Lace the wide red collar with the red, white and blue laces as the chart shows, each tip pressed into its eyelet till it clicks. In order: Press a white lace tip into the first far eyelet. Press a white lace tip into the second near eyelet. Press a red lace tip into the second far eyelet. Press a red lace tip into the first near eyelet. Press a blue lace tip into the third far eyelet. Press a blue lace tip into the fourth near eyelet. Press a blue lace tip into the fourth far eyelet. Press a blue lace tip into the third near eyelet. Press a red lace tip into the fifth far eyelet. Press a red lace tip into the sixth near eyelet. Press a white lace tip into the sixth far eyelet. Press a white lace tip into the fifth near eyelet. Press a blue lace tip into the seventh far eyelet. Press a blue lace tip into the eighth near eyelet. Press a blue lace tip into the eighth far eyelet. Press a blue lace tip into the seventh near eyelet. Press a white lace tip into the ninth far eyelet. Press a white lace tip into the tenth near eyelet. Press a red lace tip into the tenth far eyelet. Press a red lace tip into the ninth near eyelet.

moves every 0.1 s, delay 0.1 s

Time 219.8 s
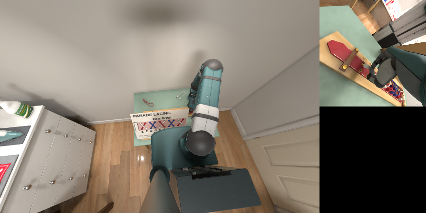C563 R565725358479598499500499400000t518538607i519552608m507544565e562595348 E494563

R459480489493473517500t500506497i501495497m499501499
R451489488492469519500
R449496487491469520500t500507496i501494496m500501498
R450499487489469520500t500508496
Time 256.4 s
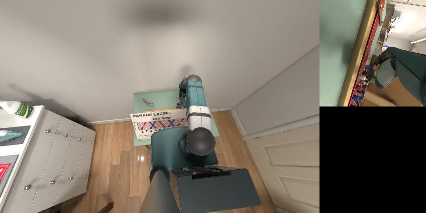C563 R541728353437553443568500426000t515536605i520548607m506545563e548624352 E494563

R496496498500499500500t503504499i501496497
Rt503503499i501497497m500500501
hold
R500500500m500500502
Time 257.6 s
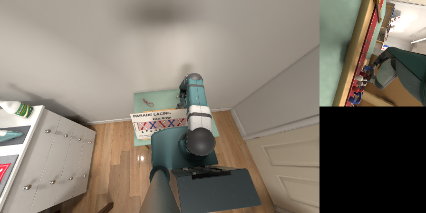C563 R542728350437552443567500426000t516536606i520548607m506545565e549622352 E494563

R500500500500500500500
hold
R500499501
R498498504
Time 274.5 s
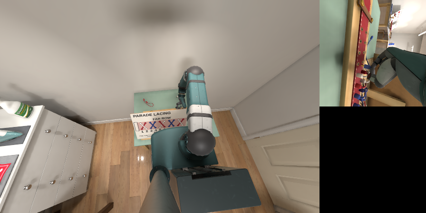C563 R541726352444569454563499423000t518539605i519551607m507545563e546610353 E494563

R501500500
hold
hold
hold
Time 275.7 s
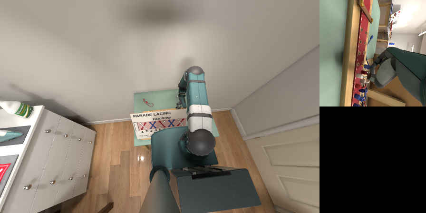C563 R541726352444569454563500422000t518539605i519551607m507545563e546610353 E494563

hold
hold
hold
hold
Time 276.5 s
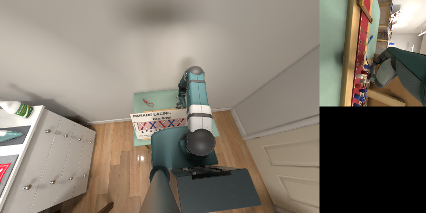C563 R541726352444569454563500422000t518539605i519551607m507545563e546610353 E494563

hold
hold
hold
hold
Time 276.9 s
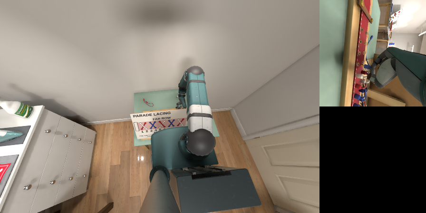C563 R541726352444569454563500422000t518539605i519551607m507545563e546610353 E494563

hold
R500504499
R500508499
R500508500
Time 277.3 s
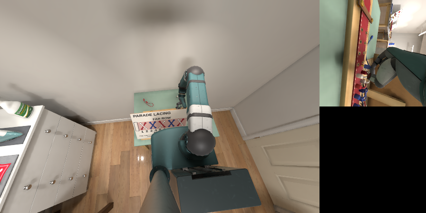C563 R541727352444569454563500422000t518539605i519551607m507545563e546610353 E494563

R500505500
hold
R500502500
hold
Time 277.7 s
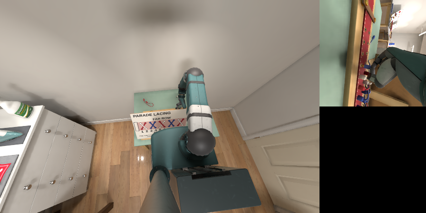C563 R541729352444569454563499422000t518539605i519551607m507545563e546613353 E494563

hold
R501501503
R502501505
R502501506
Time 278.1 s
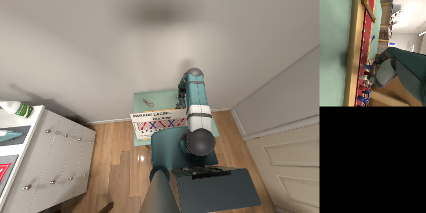C563 R541729353444569454563500422000t517539605i519551607m507545563e546613353 E494563

R502501506
hold
R501502501
R500504500
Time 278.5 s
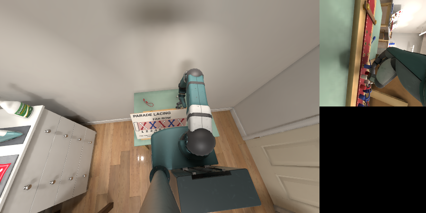C563 R541729354444569454563500422000t518539605i519551607m507545563e547614353 E494563

R499505500
R500505500
R501505500
R501505500
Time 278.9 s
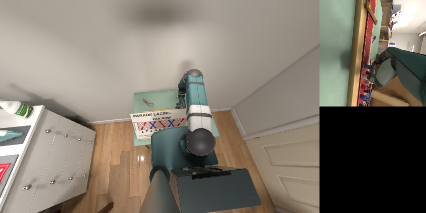C563 R541730354444569454563500422000t518539605i519551607m507545563e547615353 E494563

R500505500
hold
R500504500
hold
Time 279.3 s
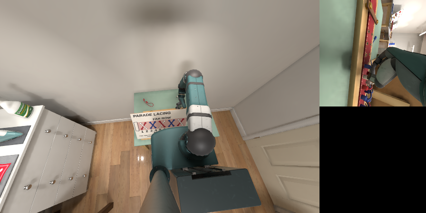C563 R541731355444569454563500422000t518539605i519551607m507545563e547616353 E494563

hold
R500503500t501505498i501495497m500500501
R500502500t501499500i500502499m500500502
R500501500t500493501i499509500m500499506
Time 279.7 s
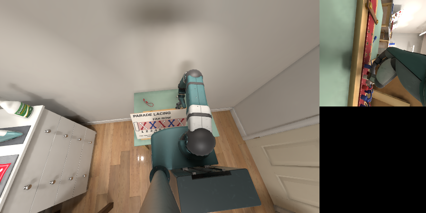C563 R541731355444569454563500422000t518539605i519551607m507545563e546616353 E494563

R501499500t500491503i498511501m499499510
R503493501t500491502i498511501
R504487503500501501500t500496501i499505501
R505480504500501500500m500500502
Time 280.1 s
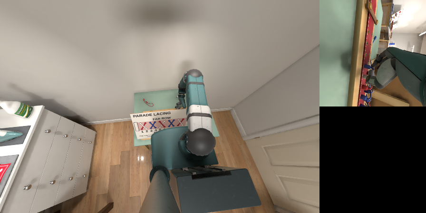C563 R541730354444569454563500422006t518531607i518562607m506543572e547615353 E494563

R507477502500503498500
R515484488502511491500
R523494472505519482500
R527499464507525477500
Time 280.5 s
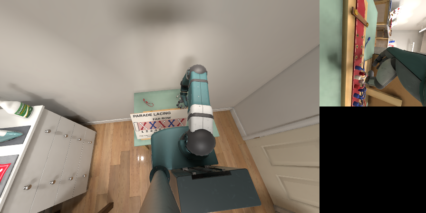C563 R545722354444573460557498418008t518530607i518564608m506543574e550605352 E494563

R525500464506528475500
R524502466505529475500
R522506468505529476500
R518514472504528478500
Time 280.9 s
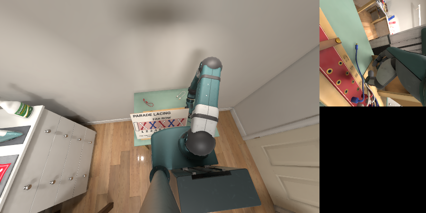C563 R557723340463592486519493402008t518530607i518564608m506543574e561592348 E494563

R514521479503524481500
R508522487502518486500
R504518493502511491500
R501510497501505496500
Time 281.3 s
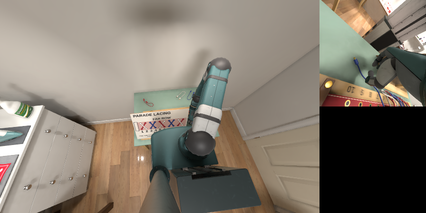C563 R565731331486599501482498402008t518530607i518564608m506543574e568592346 E494563

R500503499
hold
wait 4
R499500500
hold
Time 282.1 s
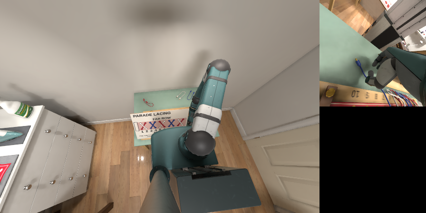C563 R565734330490599502478500403008t518530607i518564608m506543574e569594346 E494563

hold
hold
R510505498500504500500t500497500i500502500
R518509496500508500500
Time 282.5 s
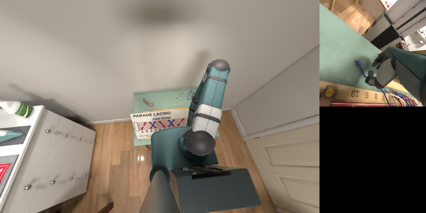C563 R565734330490599502478500403008t518530607i518564608m506543574e568594346 E494563

R515507496500506500500
hold
hold
hold
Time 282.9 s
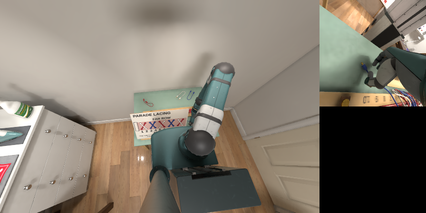C563 R570736329490599503471500404012t518527607i518566608m506543574e575596344 E494563

hold
hold
R500504500t500505500i501495500
R500509500
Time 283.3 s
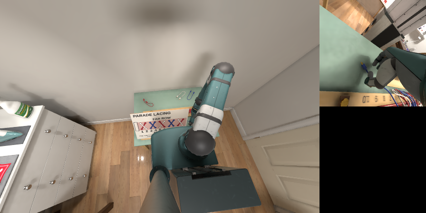C563 R570736329490599503471500404012t518527607i518566608m506543574e574596344 E494563

R500513500i500495500
R500514500t500503500i500495500
R500511500i500495500
R500506500t500498500i501495500
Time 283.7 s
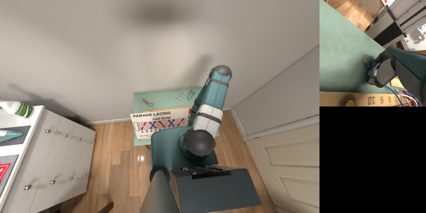C563 R570742329490599502471499404003t518533607i518560608m506543574e575601345 E494563

Rt500496500i501495500
Ri501495500
Ri500495500
Ri500496500
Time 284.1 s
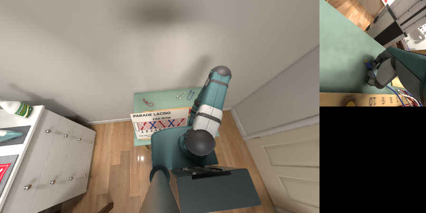C563 R570742329490599502471499404004t518530607i519554607m506543574e575602345 E494563

Ri500496500
Rt500502499i500500501
Rt500505498i500498499m500500499
Rt501508497i501496497m500500497
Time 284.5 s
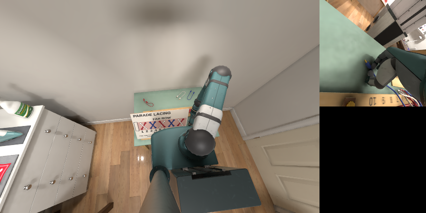C563 R570742329490599503471500404001t518531606i519551607m506543574e575602345 E494563

Rt501507497i501494497
Rt500506498m500500497
R501499501t500506498i501494497m500500497
R501497501t500506498i501493497m500500497
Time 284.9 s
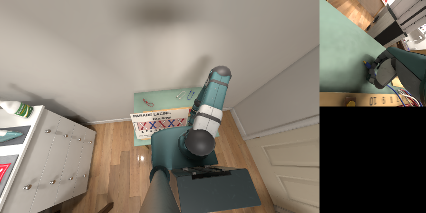C563 R570742329490599503471500404000t518535605i520550607m506543571e575602345 E494563

R500491500t500507497m500500497
R500486499t500506498i500494497m500500497
R500482500t500504499i499496498m500500497
R500481500m500500497
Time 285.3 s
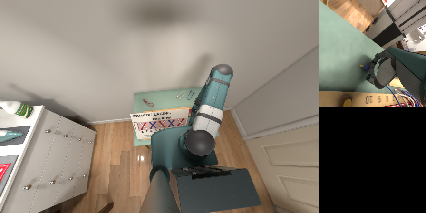C563 R570738329490599503471500404000t518535606i522549607m506543567e575599344 E494563

R500487500m500501498
hold
Rm500501500
hold
R499498501t500505498i501495497
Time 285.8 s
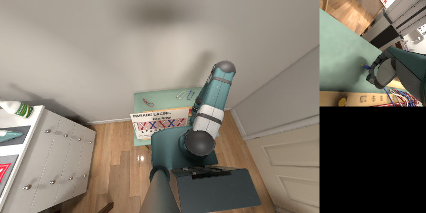C563 R570734329490599503471500404000t518535607i519549608m506544564e574594343 E494563

R496487504499496502500
R492474508499492504500m500500499
R487458514499486507500
R481448518498481510500t500506497i501494496
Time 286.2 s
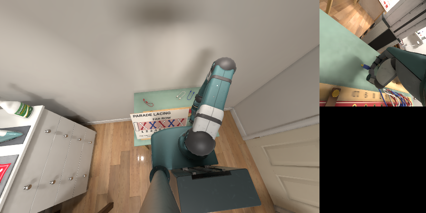C563 R567726331486599501478498402000t518535607i519549608m506544564e571589343 E494563

R471448521497476512500t500507497m500501499
R463454523496472513500i501493495
R457458524495470514500t500508496i499493495
R455464523495471514500
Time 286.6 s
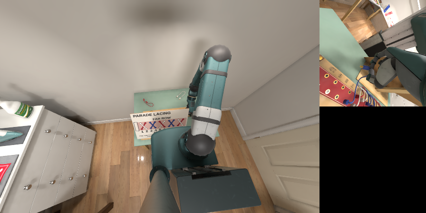C563 R554705340471595489515493401000t518536606i521549608m506545563e557574342 E494563

R456481514494472514500i501492494
R461503503493475514500
R470529489493479514500
R485547481493484514500i502492495
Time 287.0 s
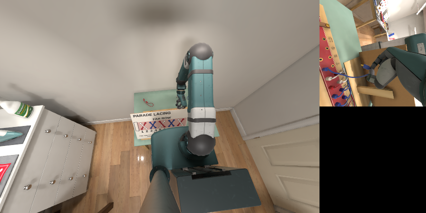C563 R535700344462587468553492415000t518536606i519549608m506545563e539573344 E494563

R511549484494494515500
R535540495494504515500
R543529511495508514500
R537522524497506512500t501508496
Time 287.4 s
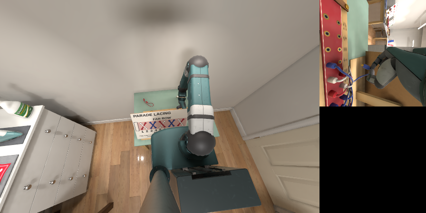C563 R541718339446573458558496419000t518536606i519549608m506545563e544593351 E494563

R522518525498503507500
R509516518499501503500
R503509509500500501500
R501503503
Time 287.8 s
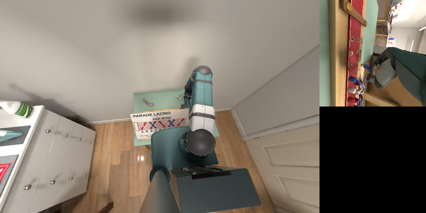C563 R549725347438566458555499417000t518536606i519549608m506545563e556608351 E494563

R500500500501500500500
hold
hold
R500500500
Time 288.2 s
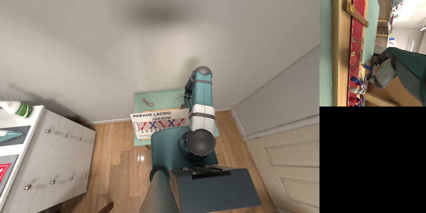C563 R549725348438566458555500417000t518536606i519549608m506545563e556609351 E494563

R499502498
R499504497
R499506498
R500507499
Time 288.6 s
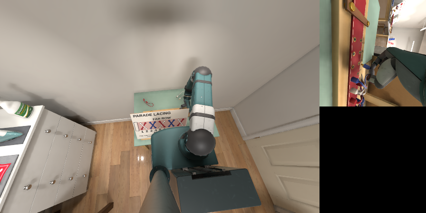C563 R549726347438566458556500417000t518536606i519549608m506545563e556609352 E494563

R500506500
R500503500
R500502500t501507497i502493495
R500502500t500505498i501495497
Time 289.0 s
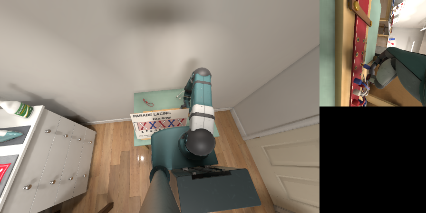C563 R549728347438566458556500417000t518536606i519549608m506545563e556612352 E494563

Rt500504498i501496497
Rm500499501
R502501501i501495497
R503501502500501500500m500499502
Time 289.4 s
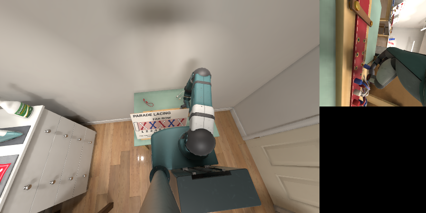C563 R549729347438566458555500417000t518536606i520549608m506545563e556612352 E494563

R504501503m500500502
R504502503500501500500m500500503
R504502503500501500500
R504501502500501500500t500505498i501494496
